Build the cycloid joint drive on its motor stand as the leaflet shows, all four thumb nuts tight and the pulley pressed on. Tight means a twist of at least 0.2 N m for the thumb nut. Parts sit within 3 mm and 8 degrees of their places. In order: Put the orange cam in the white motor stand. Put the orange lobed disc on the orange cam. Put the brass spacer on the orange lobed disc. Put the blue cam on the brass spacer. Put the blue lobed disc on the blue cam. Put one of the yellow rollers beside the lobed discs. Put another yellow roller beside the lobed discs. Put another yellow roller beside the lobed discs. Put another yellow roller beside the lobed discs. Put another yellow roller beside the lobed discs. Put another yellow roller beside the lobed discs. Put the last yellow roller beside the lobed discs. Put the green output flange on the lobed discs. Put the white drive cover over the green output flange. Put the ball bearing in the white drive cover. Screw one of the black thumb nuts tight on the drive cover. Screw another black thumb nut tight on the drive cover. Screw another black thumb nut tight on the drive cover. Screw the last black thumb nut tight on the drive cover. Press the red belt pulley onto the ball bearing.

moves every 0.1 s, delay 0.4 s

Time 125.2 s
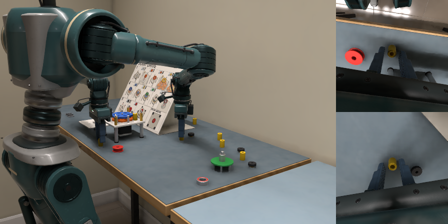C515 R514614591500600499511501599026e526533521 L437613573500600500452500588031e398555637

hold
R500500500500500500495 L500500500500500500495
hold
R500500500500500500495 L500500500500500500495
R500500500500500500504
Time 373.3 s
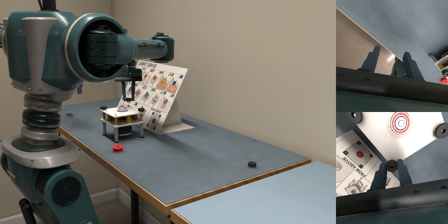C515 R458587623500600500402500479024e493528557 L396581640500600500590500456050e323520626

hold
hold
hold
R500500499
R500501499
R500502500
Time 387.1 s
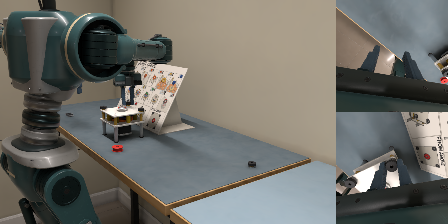C515 R458590622500600499598500519024e494529557 L397581640500600500590500456050e323520626

R500501501500546500500
R500501501501545500500
R500500501501545500500
R500500501500546500500
R500501501500546501500
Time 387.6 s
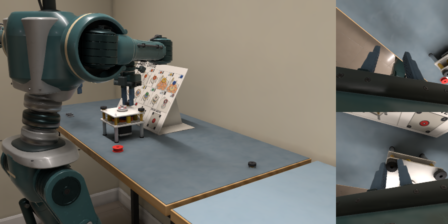C515 R458590622500600500577500436024e494529556 L396581640500600500590500456050e323520626

R500501501501546500500
R500501501500545500500
R500501501500545500500
R500500501500545500500
R500500501500532500500
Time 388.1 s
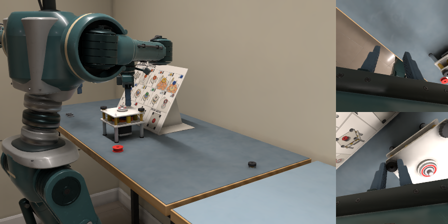C515 R458590623500600501501501400024e494529556 L397581640500600500590500456050e323520626

R500500501501514500500
hold
hold
R500500501500499500511
hold
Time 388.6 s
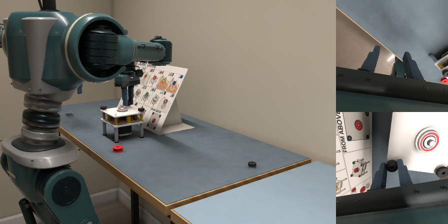C515 R458591623500600500441500419024e493530557 L397581640500600500590500456050e323520626

R500500500
hold
hold
hold
hold
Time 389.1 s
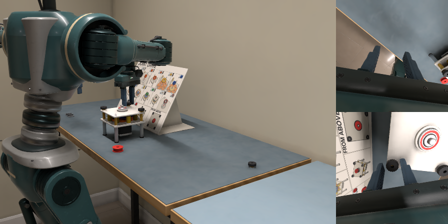C515 R458591623500600500442500419035e493530557 L396581640500600500590500456050e323520626

R500500500500485501500
R500500500500464501500
R500500500500453500500
R500500500500450500500
R500500500500449500500
R500500500500449500500
R500500500500449500500
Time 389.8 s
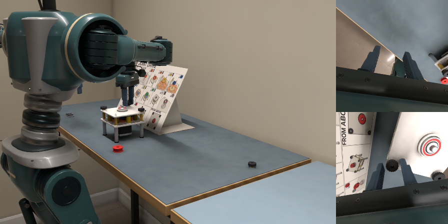C515 R458591623499600500473500404035e494530556 L397581640500600500590500456050e323520626

R500501500500449500500
R500501500500449500500
R500500500500450500500
R500499500500450500500
R500499500500449500500
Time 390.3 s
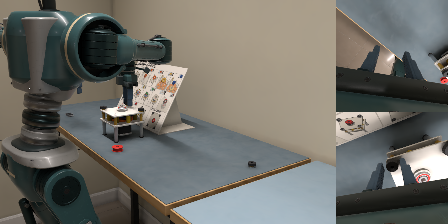C515 R458591623499600499564500423035e493529557 L396581640500600500590500456050e323520626

R500500500501449500500
R500500500501450500500
R500500500500450500500
R500500500499449500500
R500500500500450500500
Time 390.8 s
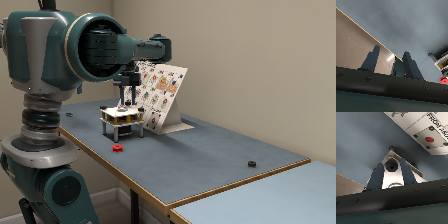C515 R458590622500600499600500509035e493528557 L396581640500600500590500456050e323520626

R500500500500450500500
R500500500500449500500
R500500500500449500500
R500500500500450500500
R501500500500450500500
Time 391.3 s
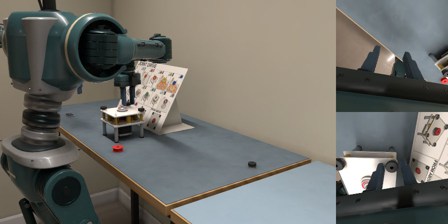C515 R458591622501600500550500586035e493528557 L396581640500600500590500456050e323520626

R500500500500449500500
R500500500500450500500
R500500500500450500500
R500500500500449500500
R500500500500449500500
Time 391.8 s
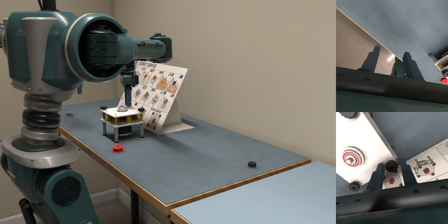C515 R458590622501600500458500591035e493527557 L397581640500600500590500456050e323520626

R500500500500450500500
R500500500500465500500
R500500500500486500500
hold
hold
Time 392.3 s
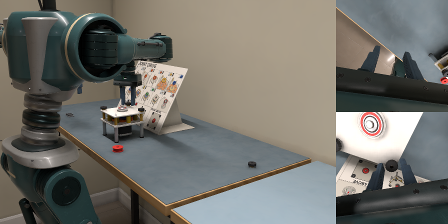C515 R458590623500600501401500517035e494527557 L397581640500600500590500456050e323520626

R500500500500500500497
hold
R499500500500500500497
hold
R500500500500500500497
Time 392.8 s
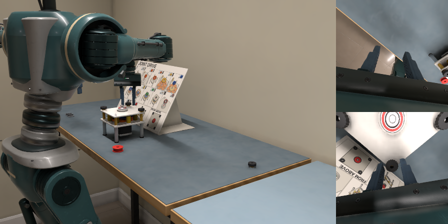C515 R458590623500600501400500495031e494527557 L397581640500600500590500456050e323520626

hold
R500500500500500500497
hold
R499500500500500500497
hold
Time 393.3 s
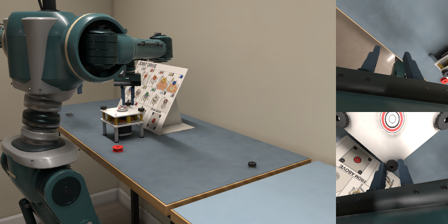C515 R458590623500600501400500495024e494527557 L397581640500600500590500456050e323520626

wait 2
R500500500500506500500
R500500500500524500500
R500501500500540500500
R499501500500546500500
R499501500500547500500
R499501500500547500500
R499500500500547501500
R499500500500547501500
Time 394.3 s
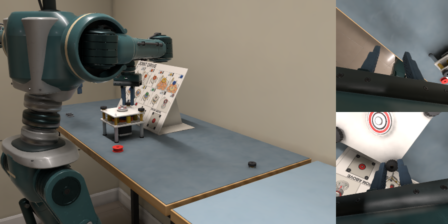C515 R458590623500600501407500536024e494527557 L397581640500600500590500456050e323520626

R499500500500548500500
R499500500500547500500
R499501501500547501500
R499501501500547501500
R499501501500547500500
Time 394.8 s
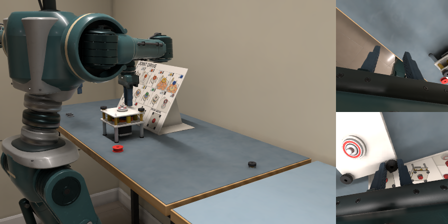C515 R458591622500600500470500595024e494527557 L397581640500600500590500456050e323520626

R499500501500547500500
R499500501500548500500
R499500501500548500500
R499500501500547500497
R499500501501547500500
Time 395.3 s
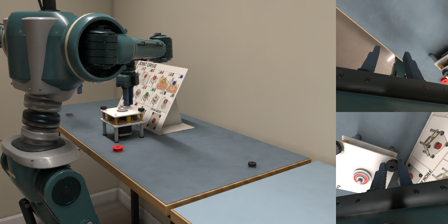C515 R458591622500600500556500583024e493527557 L397581640500600500590500456050e323520626

R499500501501547500500
R499500501500547500500
R499501501500547501500
R500501501501547500500
R500501501500547500500
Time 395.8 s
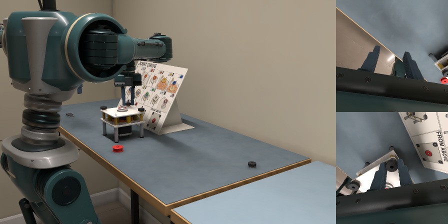C515 R458591622500600500600500508024e494527557 L397581640500600500590500456050e323520626

R500500501500547500500
R500500501500547500500
R500500501500548500500
R500500501500548500500
R500500501500547500500
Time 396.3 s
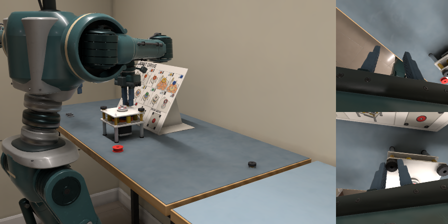C515 R458591622499600500568500427024e494527557 L396581640500600500590500456050e323520626

R500501501500547500500
R500501501500547500500
R500501501500541500500
R500501501500524500500
hold
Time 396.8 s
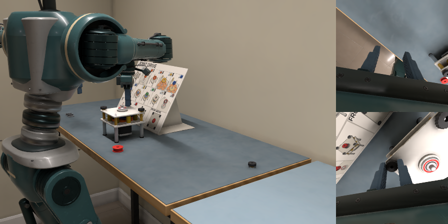C515 R458591623499600500486500401024e493527557 L397581640500600500590500456050e323520626

hold
R500501500500500500511
hold
R500501500500499500500
hold
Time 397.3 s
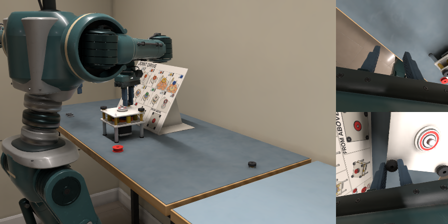C515 R458591623500600500441500419024e493527557 L397581640500600500590500456050e323520626

hold
hold
hold
R500499500500485500500
R500499501500464500500
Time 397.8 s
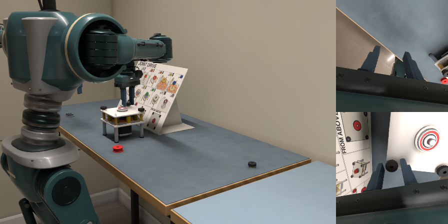C515 R458591623500600500442500419035e493527557 L397581640500600500590500456050e323520626

R500500501500452500500
R500500500500450500500
R500500500500450500500
R500500500500449500500
R500500500500449500500
R500500500500450500500
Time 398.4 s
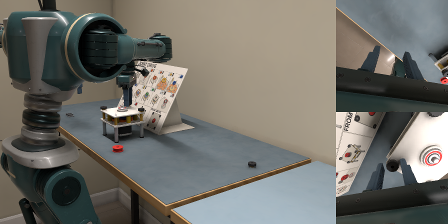C515 R458591623499600500502500400035e493527557 L396581640500600500590500456050e323520626

R500500500500450500500
R500500500500450500500
R500500500500449500500
R500500500500449500500
R500500500500450500500
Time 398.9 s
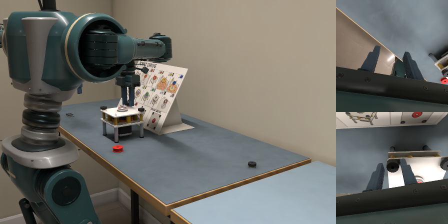C515 R457591623500600499583500444035e493527557 L397581640500600500590500456050e323520626

R500500500500450500500
R500500500500449500500
R500500500500449500500
R500500500500450500500
R500500500500450500500
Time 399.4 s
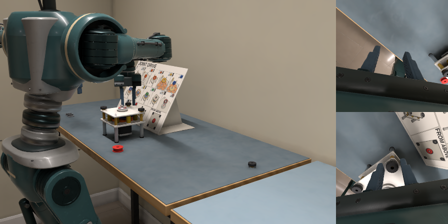C515 R458591622500600499593500536035e493527557 L397581640500600500590500456050e323520626

R500500500500450500500
R500500500500450500500
R500500500500449500500
R500500500500449500500
R500500500500450500500
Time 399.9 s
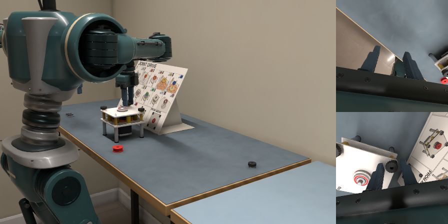C515 R458591622501600500524500597035e493527557 L397581640500600500590500456050e323520626

R500500500500450500500
R500500500499450500500
R500500500499450500500
R500500500500449500500
R500500500500450500500
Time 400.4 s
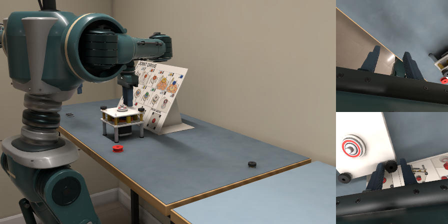C515 R458591623501600501434500575035e493527557 L397581640500600500590500456050e323520626

R500500500500465500500
R500500500500485500500
hold
hold
R500500500500501500497
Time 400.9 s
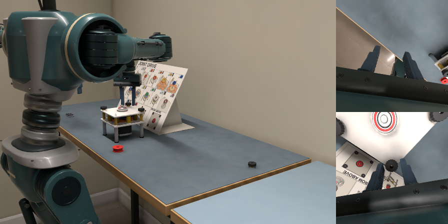C515 R458591623500600501400500498035e493527557 L397581640500600500590500456050e323520626

hold
R500500500500500500497
hold
R500500500500500500497
hold
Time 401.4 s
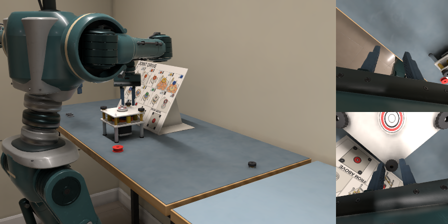C515 R458591623500600501400500496032e493527557 L397581640500600500590500456050e323520626

R499500500500500500497
hold
R499500500500500500497
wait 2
R499500500500506500500
R499500500500524500500
R499501500500540500500
R499501500500546500500
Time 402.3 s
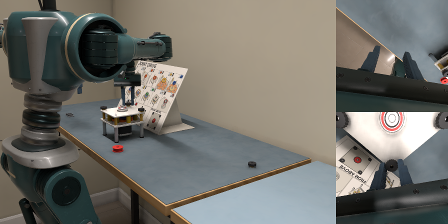C515 R458591623500600501400500496025e493527557 L397581640500600500590500456050e323520626

R499501500500547500500
R499501500500548500500
R498500500500548500500
R498500500500548500500
R498500500501548500500
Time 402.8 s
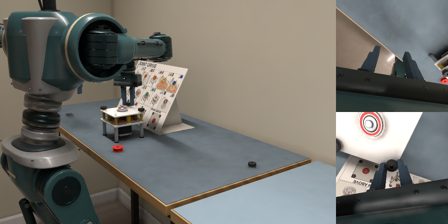C515 R458591623501600500415500552025e493527557 L397581640500600500590500456050e323520626

R498500500501548500500
R498501501500548501500
R498501501500548501500
R498501501501548500500
R498500501501547500500
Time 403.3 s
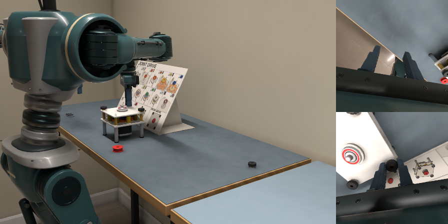C515 R458591622501600500488500599025e493526557 L397581640500600500590500456050e323520626

R498500501501547501500
R498500502501548501500
R498500502500548500500
R499500502500548500500
R499500502501548500500
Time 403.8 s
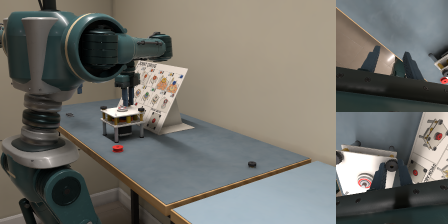C515 R458591622501600499570500572025e493526557 L397581640500600500590500456050e323520626

R499500502501548500500
R499501502501548500500
R499501502501548500497
R500501502501548500500
R500500502501547500500
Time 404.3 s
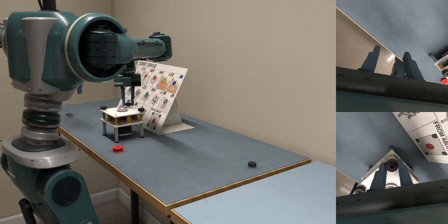C515 R458591622500600499599500490025e493526557 L397581640500600500590500456050e323520626

R500500502501548500500
R500500502500548500500
R500500501500548500500
R500500501501548500500
R500500501501548500500
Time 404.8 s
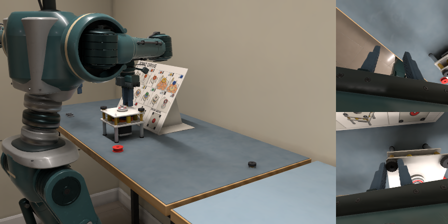C515 R457591622500600499554500416025e493526557 L397581640500600500590500456050e323520626

R500501501500547500500
R500501501500541500500
R500501500500524500500
hold
hold
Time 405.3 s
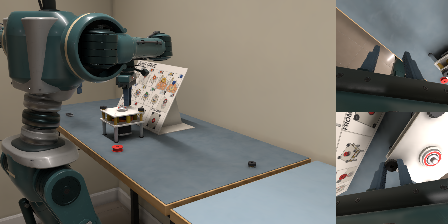C515 R458591623499600500467500406025e493526557 L397581640500600500590500456050e323520626

R500501500500499500510
hold
hold
hold
hold
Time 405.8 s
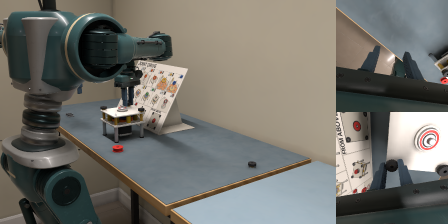C515 R458591623499600500441500419025e493526557 L396581640500600500590500456050e323520626

R500499500
hold
R500499500500485500500
R501500500500463500500
R501500500500451500500
R500500500500448500500
R499500500500447500500
